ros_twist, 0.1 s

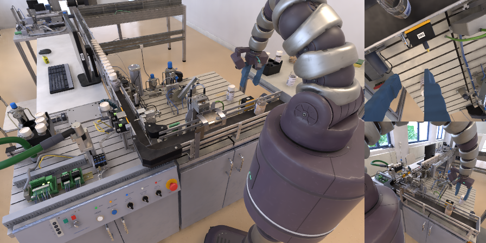R 227 -591 996, 12 -12 -99, 86 50 4, 60. Camera 219 498 1604, 24 -73 -64, -95 -31 -1

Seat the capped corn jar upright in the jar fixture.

twist: {linear: {x: 0.107, y: -0.188, z: -0.056}, angular: {x: -0.20, y: -0.08, z: -0.03}}
gripper: {position: 0.060}
